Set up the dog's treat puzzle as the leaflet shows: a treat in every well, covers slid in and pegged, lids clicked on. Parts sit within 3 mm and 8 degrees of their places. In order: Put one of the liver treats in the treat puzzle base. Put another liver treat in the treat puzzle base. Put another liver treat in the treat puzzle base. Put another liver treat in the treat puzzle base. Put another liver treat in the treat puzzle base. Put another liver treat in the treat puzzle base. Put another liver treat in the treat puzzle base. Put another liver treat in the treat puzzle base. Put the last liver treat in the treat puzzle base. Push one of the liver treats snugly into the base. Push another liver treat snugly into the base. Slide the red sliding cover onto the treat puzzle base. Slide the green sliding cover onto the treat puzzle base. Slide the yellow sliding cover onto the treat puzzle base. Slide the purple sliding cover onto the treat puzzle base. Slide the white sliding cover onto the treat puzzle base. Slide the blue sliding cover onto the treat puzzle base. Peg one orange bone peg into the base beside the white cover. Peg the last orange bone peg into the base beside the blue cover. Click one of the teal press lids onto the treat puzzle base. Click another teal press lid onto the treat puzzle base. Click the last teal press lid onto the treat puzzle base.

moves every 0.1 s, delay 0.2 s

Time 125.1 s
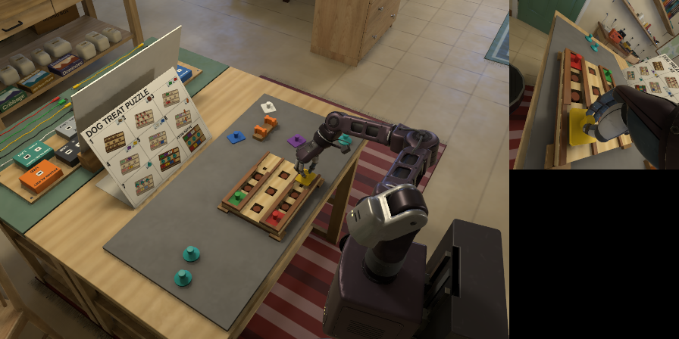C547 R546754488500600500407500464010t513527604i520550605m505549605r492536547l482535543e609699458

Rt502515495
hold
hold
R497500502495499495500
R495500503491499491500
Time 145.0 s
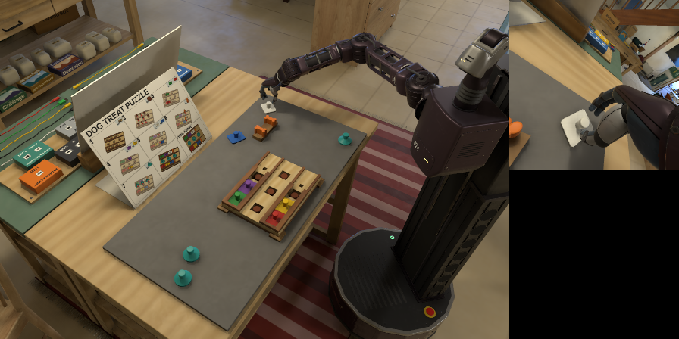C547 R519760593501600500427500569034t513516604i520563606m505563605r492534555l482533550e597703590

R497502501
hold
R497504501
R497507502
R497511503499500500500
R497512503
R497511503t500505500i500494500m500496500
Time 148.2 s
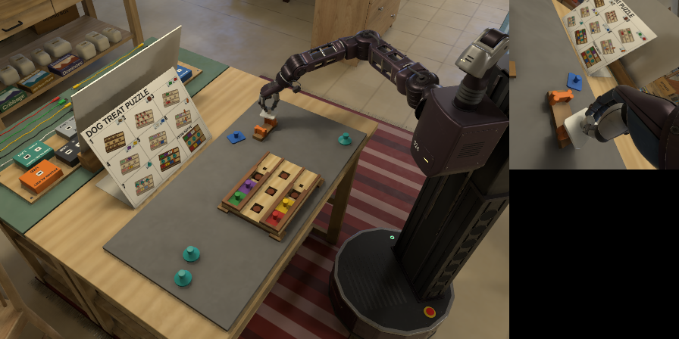C547 R517751566500600500400500492011t513526604i521549606m505549605r492535548l482534544e600701591

R497502472499479499500
R497502472499480499500e495496499
R496502472499480499500
R497502472500480500500
R497503472500479500500
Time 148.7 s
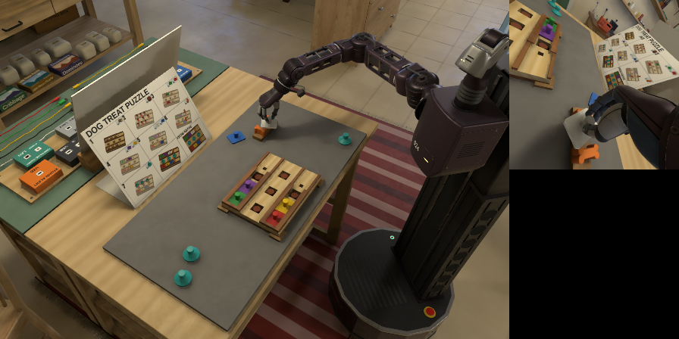C547 R517751552500600500409500459011t513526604i520549606m505549605r492536547l482535543e595703589

R497502472500480500500
R497502473499480500500
R497502473499480499500
R497503473500480499500
R497502472500480500500
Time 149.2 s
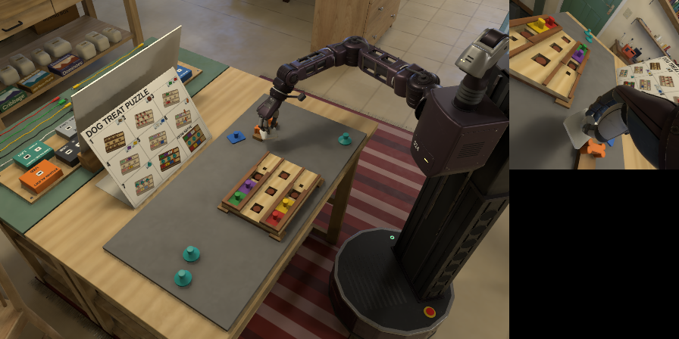C547 R516751538500600501428500431011t513526604i520549606m505549605r492536547l482535543e588704585

R497502472500480500500t501515495m500496498r499501500
R497502472500480500500
R497503473500480500500
R497503472500480500500
R497504473500480499500
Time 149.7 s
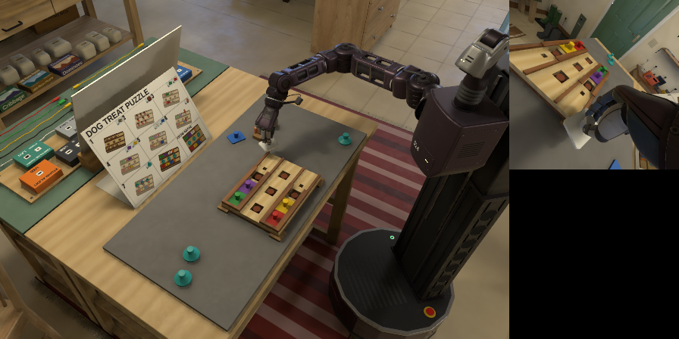C547 R516751524500600500455500411011t513526604i520549606m506550605r491536547l482535543e579707578

R497505475500481500500e484497484
R497507479500485500500e488498487
R497509486500489500500
R498510493500494500500
R498507498500497500500
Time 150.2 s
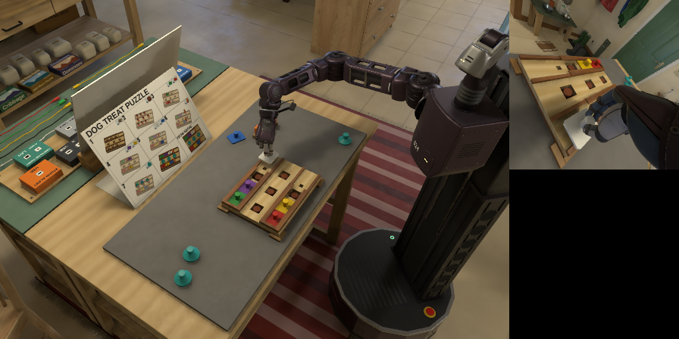C547 R516752510500600501485500401011t512526604i520549606m506550605r491536547l482535543e570708569

R498505501
hold
hold
hold
R498502500502503504500
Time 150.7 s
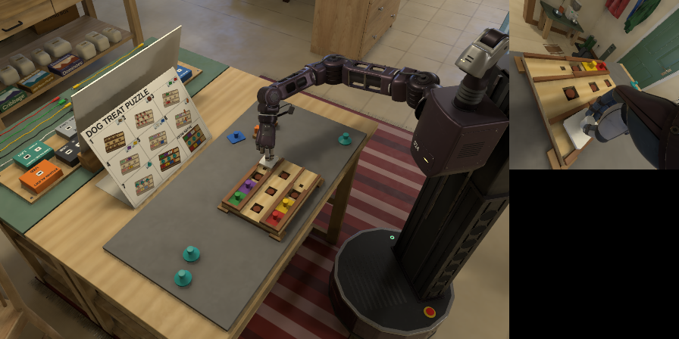C547 R516755508500600501491501400011t512526604i520549606m506550605r491536547l482535543e569710566

R499502499503506508500
R499504499503505507500
R499507500501503503500t503515496
R499508499
R499506498498500498500
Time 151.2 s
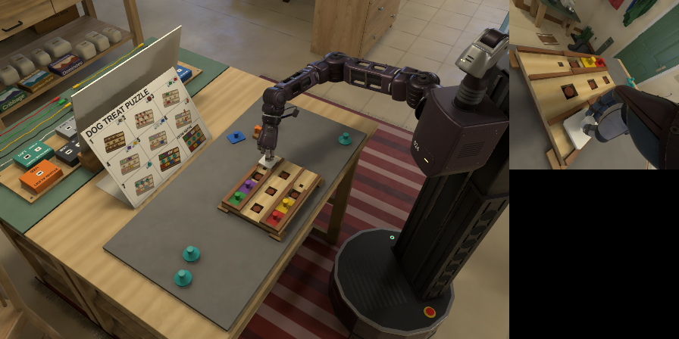C547 R516755508492600504485503401011t512526604i520549606m506550605r491536547l482535543e571709569

R497506500495500493500
R493507502493500488500
R492507502494500490500
R494505501t504517494i498488495m499494498
Rt504520493i497487495
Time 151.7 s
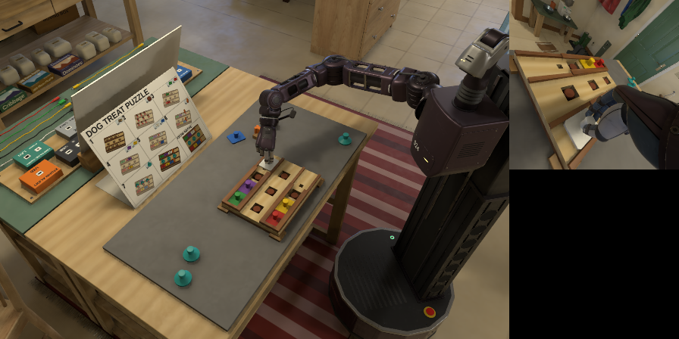C547 R516758508502600498484498401011t512526605i520549606m506550605r491536547l482535543e570711567

Rt504521491i497486494m499493497
hold
Rt504521492
hold
R495503498
R491502492
R486502485
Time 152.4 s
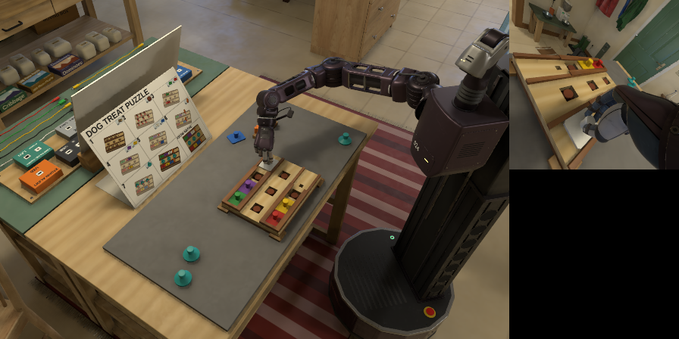C547 R515758507504600496484497401010t513526604i522548606m505549604r491536547l482535543e569712566

R482502479
R481502476t504515495i496489496m501497499
R481502477t504516495
R484502481t504518494i496487495m500495499
R487502486t504520493m500494498
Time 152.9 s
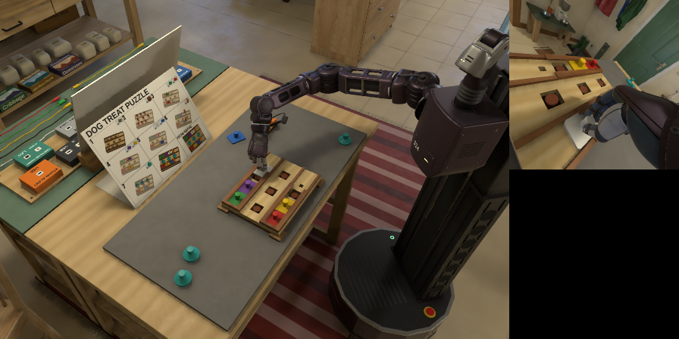C547 R509758498504600496484497401010t513526604i521549606m505549605r491536547l482535543e564713558

R490502491t504521492i497485494
Ri497486494
Rt503519494i496487495m499496498
Rt503516495i496489495m499497499
hold
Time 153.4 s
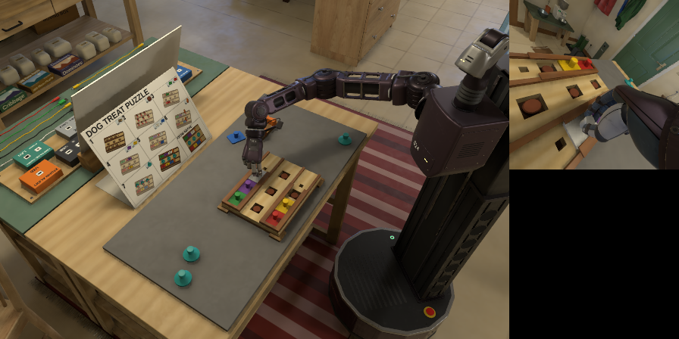C547 R506758493504600496484497401010t513526604i522548606m506549605r491536547l482535543e560713550

Rt503512497i498491497m500497499
Rt501504499i499497499m500499499
Rt500499500i500501500m500501500
R496502501t500497500i500503500m500503500
R496500501t500495500i500505500m500505500
R496494501t500488500i501515499m500514500r500498502l500499503
R495488504501502500500t500492500i499512499m500511500r500499502e502484511
R492488515501507501500i499507499m501506500r500498505l501498505e505484518
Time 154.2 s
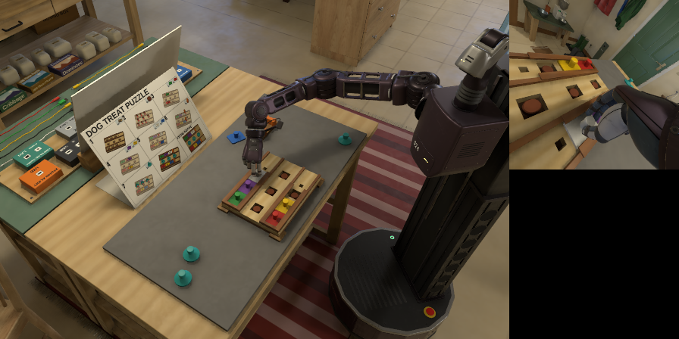C547 R506757493504600496484497401017t513523605i521552606m505553605r491536547l482535543e560713550

R488492527501512500500t500500499i499501500r500499503l500500503
R485498538501517500500t500501500l500500502
R483501542501519500500r500500502l500500501
R482502545501520500500l500500501
R482501546501520500500
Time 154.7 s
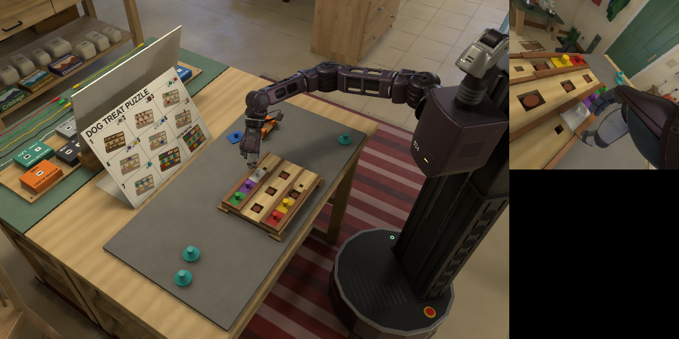C547 R503752501503600497471498404035t513516604i520563605m506563605r491534552l481534548e562709556

R481501546501520500500r500500502l501500501
R480502545502520500500
R479503545502520501500e512490518
R479502545502520501500l500499501
R480502546501520501500
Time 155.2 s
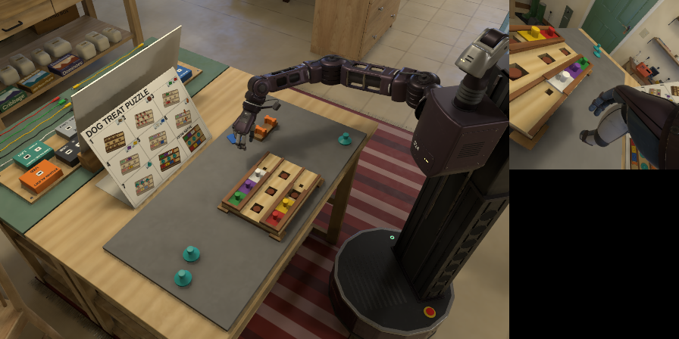C547 R496752523502600498441500420034t513516605i520563605m506563605r491534555l482534549e567708564

R481504545501520500500
R482509542501519501500
R484513536501517501500
R487518525501513500500
R490519514501509500500
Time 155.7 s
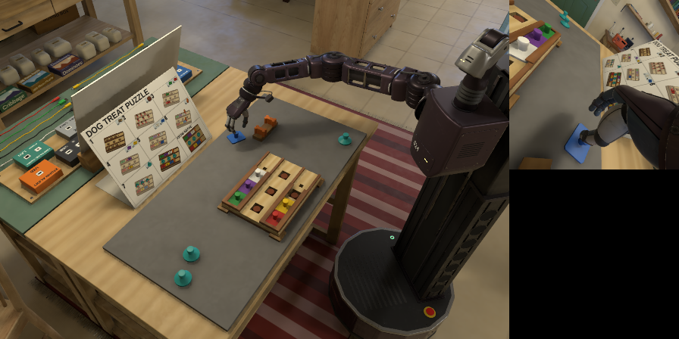C547 R488753543500600499417500444034t513516605i520563605m506563605r491534555l482533550e568707566

R493515505
R495508503
R495503503500500500500
R495502503
hold
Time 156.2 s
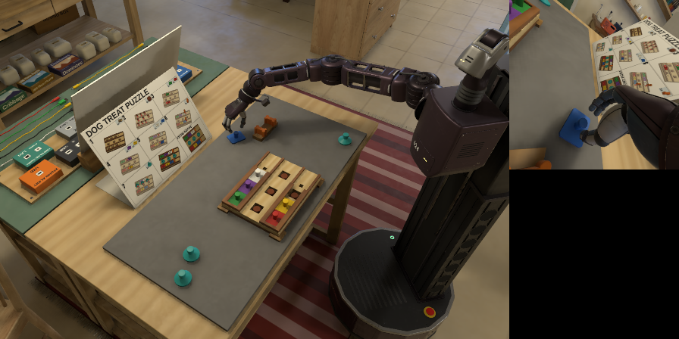C547 R486759549500600501411500455034t513516605i520563605m506563605r491534555l482533550e568710566

hold
hold
R496502502
hold
R496502502
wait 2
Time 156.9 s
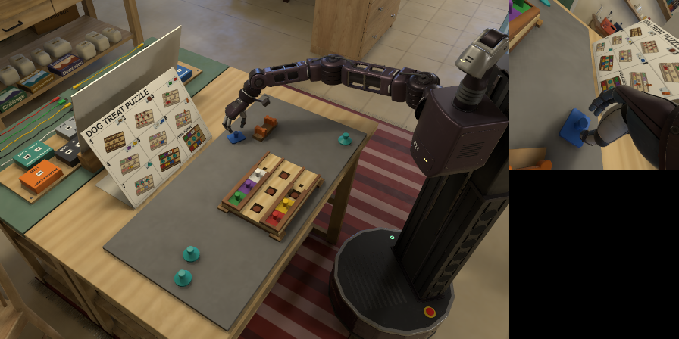C547 R486759549500600500411500455034t513516605i520563605m506563605r491534555l482533550e568710566

hold
R494507503
R494511502
R494515502
R494516502t500506500i500495500m500495500
R494513503
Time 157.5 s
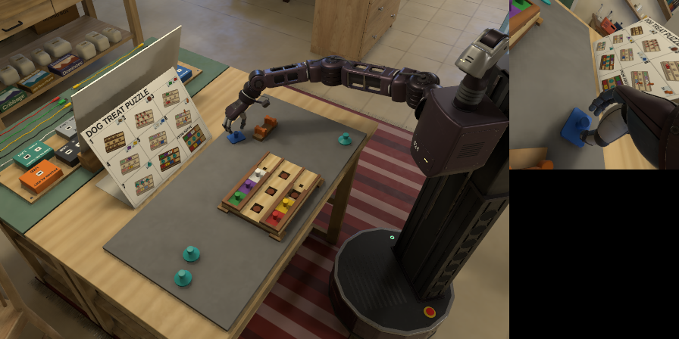C547 R486761549500600500411500455034t513516605i520563605m506563605r491534555l482533550e568711565

R494509502t500505500i500495500m500495500
Rt500505500i500495500m500495500
Rt500505500i500495500m500495500
Rt500505500i500495500m500495500
Rt500505500i500495500m500495500
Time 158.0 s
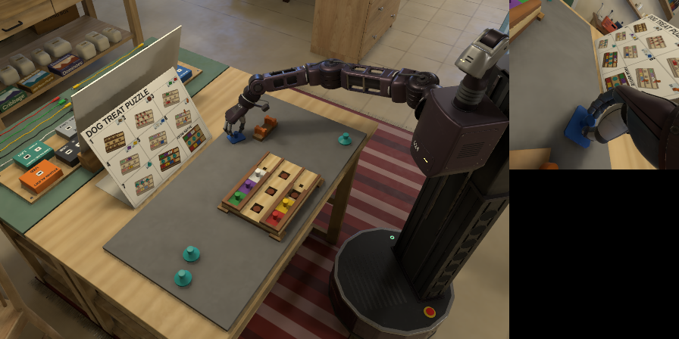C547 R486765549500600500411500455020t513523605i520556605m506555605r491534555l482533550e568713564

Ri500495500m500495500
R495501503t500505498i500498499m499498499
R496490502500499500500t501513495i499495498m499495497r500500498l501501498
R499478500500497500500t502521492i498492497m499492496e509480519
R508468490500495500500t502521492i498490496m500491496r500500497
R519468478499493499500i498489496l500500498
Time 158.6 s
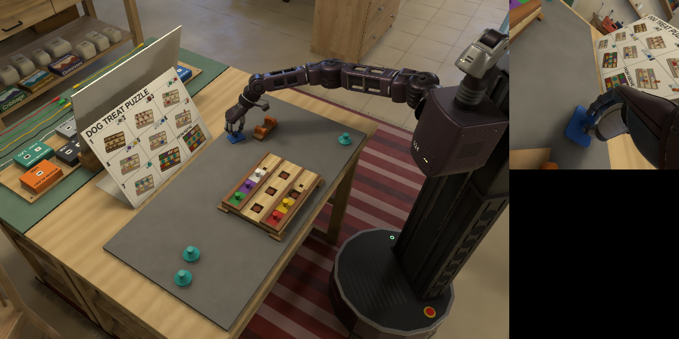C547 R486763549500600500411500455012t513527604i520552605m505551605r491534555l482533550e568712564

R530478466499492499500m500490496r500500498
R537489460499491499500r500500498l500500498
R541498456500491499500r500500498
R543501456500491499500
R544503457499491499500r500501498l501501498e516492515
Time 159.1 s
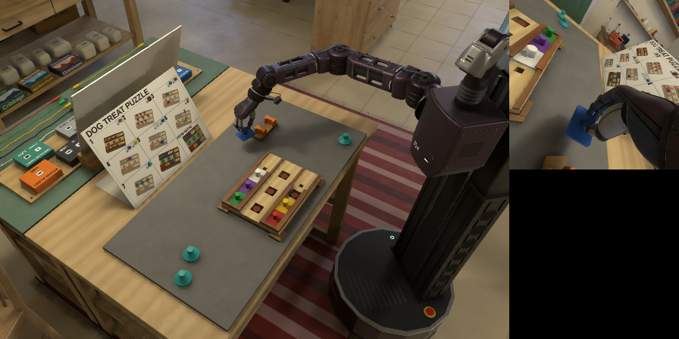C547 R498751537500600500416500445010t513528604i520552605m505551605r491534551l482533547e575705574

R543504458499491499500
R543503457499491499500
R542503456499491499500r500501498l500500498
R541502457499491499500
R541502457499491499500
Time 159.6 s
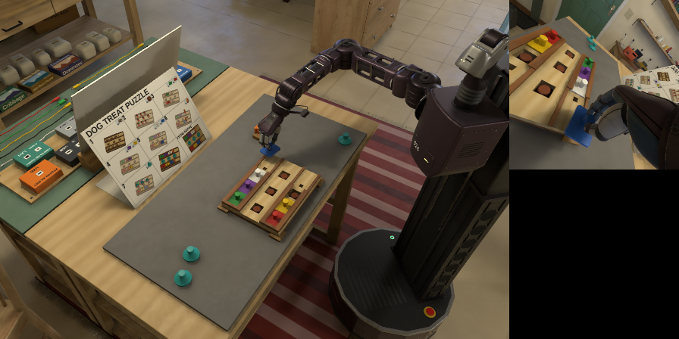C547 R522751514500600501426501433010t513528604i520552605m505551605r492535549l482534544e580703579

R541503457499491500500
R540505459500491500500
R531508467500493499500e485502486
R520511478500495499500
R509511489
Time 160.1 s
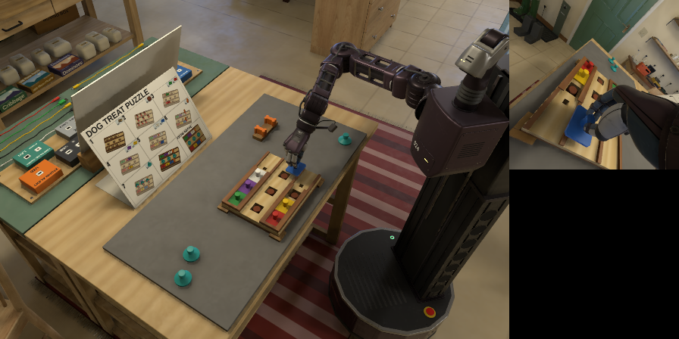C547 R540752495499600500435500424010t513528604i520552605m505551605r492535547l482534543e577705576

R503508497
hold
hold
R497502501
hold
